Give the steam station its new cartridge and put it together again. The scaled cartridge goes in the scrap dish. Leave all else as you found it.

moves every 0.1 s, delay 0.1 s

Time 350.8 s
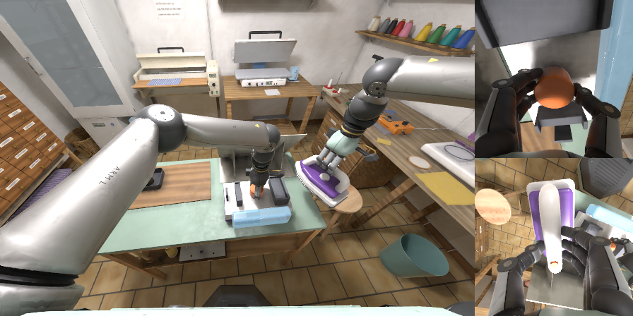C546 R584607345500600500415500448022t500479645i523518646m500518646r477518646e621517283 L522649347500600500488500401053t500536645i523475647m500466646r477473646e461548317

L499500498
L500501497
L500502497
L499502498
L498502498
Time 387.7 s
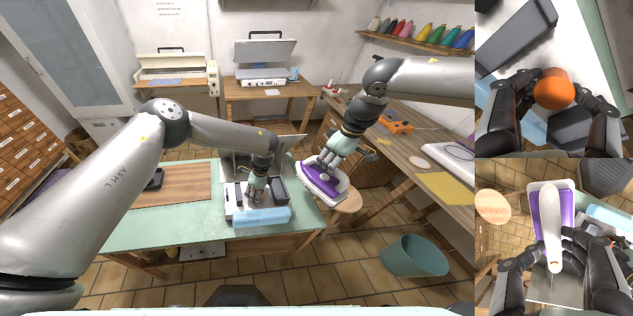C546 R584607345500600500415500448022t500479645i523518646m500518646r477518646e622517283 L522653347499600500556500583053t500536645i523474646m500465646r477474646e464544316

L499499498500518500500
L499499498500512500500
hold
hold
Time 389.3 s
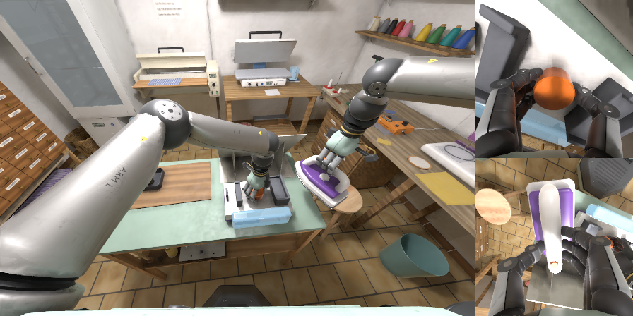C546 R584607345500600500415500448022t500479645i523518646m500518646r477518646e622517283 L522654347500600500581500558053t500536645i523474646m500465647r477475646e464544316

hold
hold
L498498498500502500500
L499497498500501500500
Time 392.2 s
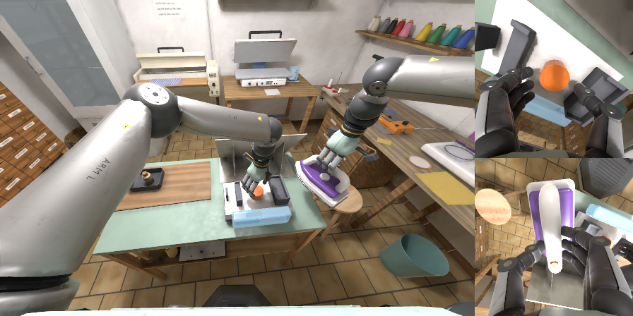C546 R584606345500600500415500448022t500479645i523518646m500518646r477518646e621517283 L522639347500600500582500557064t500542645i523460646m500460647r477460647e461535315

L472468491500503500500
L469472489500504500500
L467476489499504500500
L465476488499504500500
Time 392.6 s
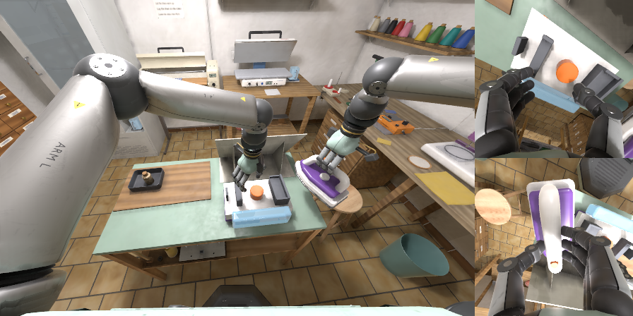C546 R584606345500600500415500448022t500479645i523518646m500518646r477518646e621517283 L510624343500600501585500553064t500542645i523460646m500460647r477460647e444523314

L464479487500504500500
L463480486500504501500
L463482486499504501500
L462482485499505500500
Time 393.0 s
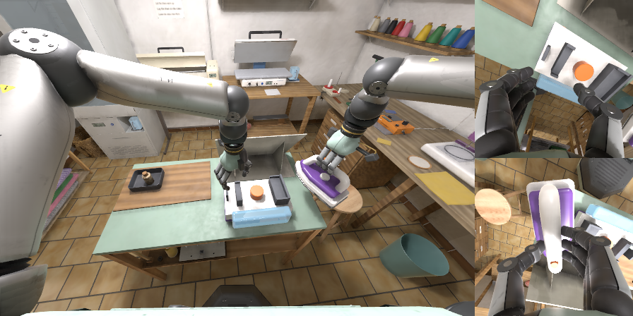C546 R584606345500600500415500448022t500479645i523518646m500518646r477518646e622517283 L494615338499600500588500548064t500542645i523460646m500460647r477460647e428516310

L463483485500505500500e466487486
L462484485500505500500e467487484
L463486484499505500500
L462487484499506500500
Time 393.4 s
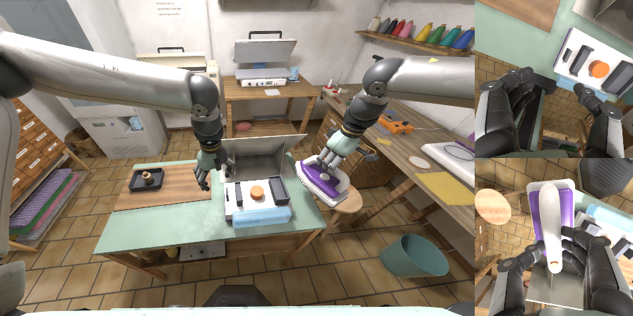C546 R585607345500600500415500448022t500479645i523518646m500518646r477518646e622517284 L479609332500600500591500541064t500542645i523460646m500460647r477460647e412511303

L461487484500506501500
L462489483500505501500
L462490482500506500500
L462491481500506500500e468498474
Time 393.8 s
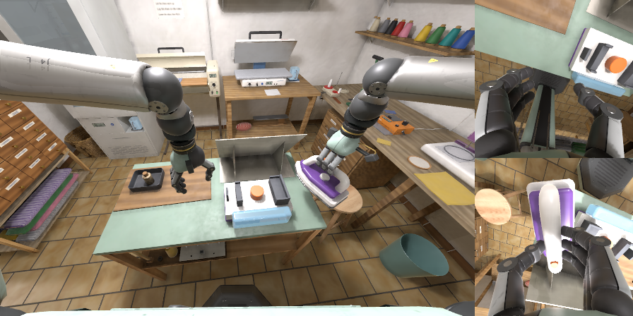C546 R585607345500600500415500448022t500479645i523518646m500518646r477518646e622517284 L463604325500600500594500533064t500542645i523460646m500460647r477460647e396510293

L461493481499506500500e472492470
L462494481499506500500e474494470
L466495483500506500500e476501474
L469497484500505501500
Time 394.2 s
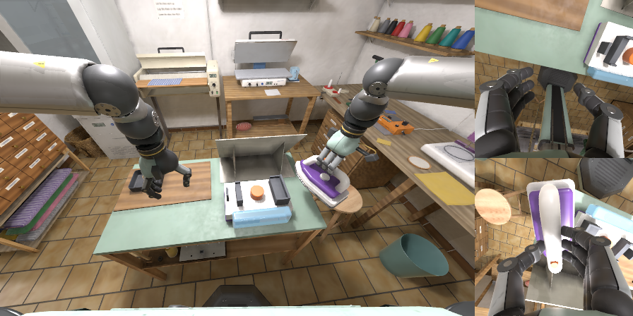C546 R585607345500600500415500448022t500479645i523518646m500518646r477518646e622517284 L447601318500600500597500524064t500542645i523460646m500460647r477460647e383509279

L477498488500503501500
L484499492500502500500
L491499496
hold
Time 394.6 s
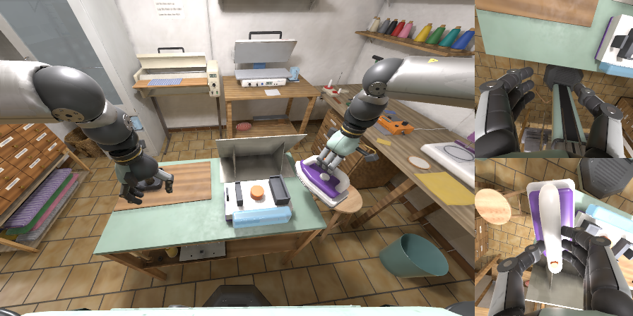C546 R585607346500600500415500448022t500479645i523518646m500518646r477518646e622517284 L438601314500600500598500519064t500542645i523460646m500460647r477460647e378511274

hold
L500500498
hold
hold
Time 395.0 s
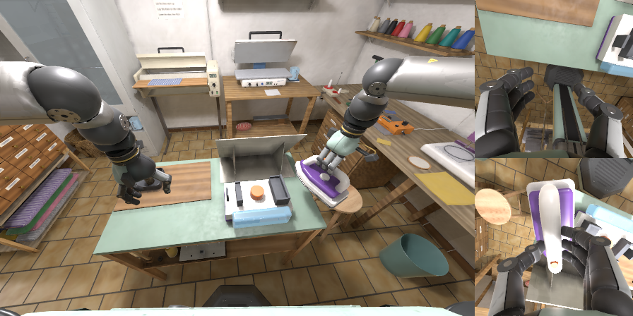C546 R585607346500600500415500448022t500479645i523518646m500518646r477518646e622517284 L438601314500600500598500519064t500542645i523460646m500460647r477460647e378511274

hold
L500500498
hold
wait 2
R493496498501497500500
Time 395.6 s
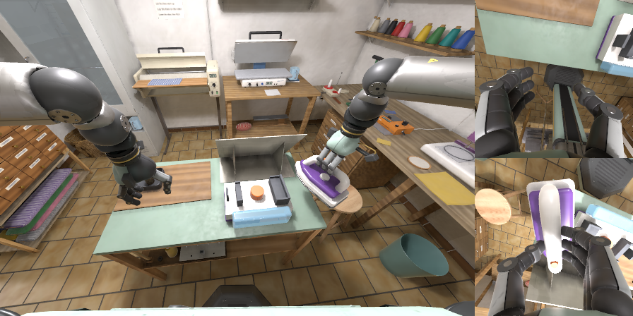C546 R585607346500600500415500448022t500479645i523518646m500518646r477518646e622517284 L438601314500600500598500519064t500542645i523460646m500460647r477460647e378511274

R487496498500493500500
R481496499500490500500
R477496500500488500500
R476496500500487500500e485493511
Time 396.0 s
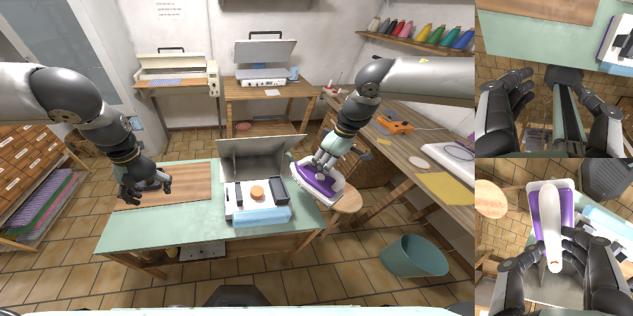C546 R579607346500600500421500439022t500479645i523518646m500518646r477518646e620516286 L438601314500600500598500519064t500542645i523460646m500460647r477460647e378511274

R476496499500487500500e485493511
R477495499501487500500e485494511
R476496499501487500500e485495511
R477496500500487500500e484495511
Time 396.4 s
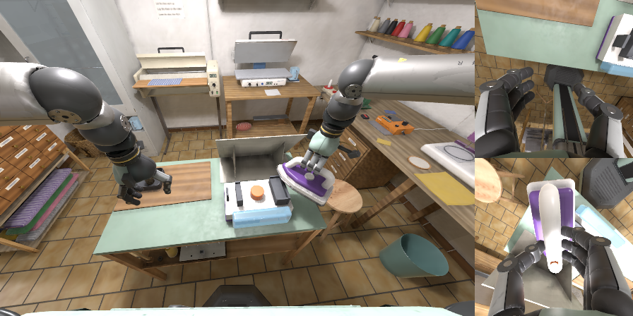C546 R567607346500600500437501423022t500479645i523518646m500518646r477518646e613514291 L438601314500600500598500519064t500542645i523460646m500460647r477460647e378511274

R477496500500487500500e484495511
R477495500500487500500e484495510
R477495499500487500500e484496510
R477496499500487501500e484497510
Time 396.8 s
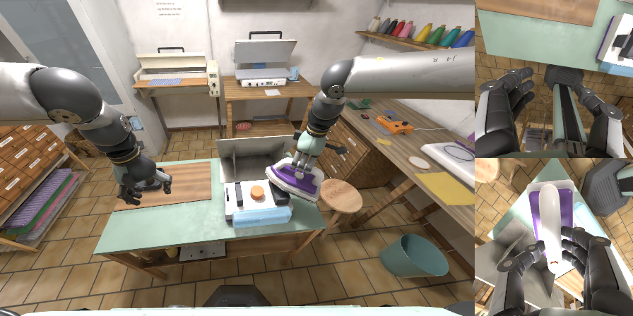C546 R559607347500600500451500413022t500479645i523518646m500518646r477518646e608512294 L438601314500600500598500519064t500542645i523460646m500460647r477460647e378511274

R477496499501487501500e483497510
R477496499501487500500e482496509
R477496499500487500500e480496510
R477496499500487500500e481496509
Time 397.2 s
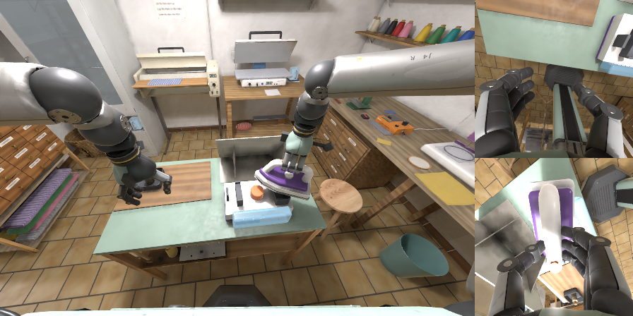C546 R549607347500600500470500405022t500479645i523518646m500518646r477518646e602511298 L438601314500600500598500519064t500542645i523460646m500460647r477460647e378511274

R477496499500487500500e481497509
R478497499500487500500e481497508
R477497499501487501500e480497508
R477496499501487501500e480497507
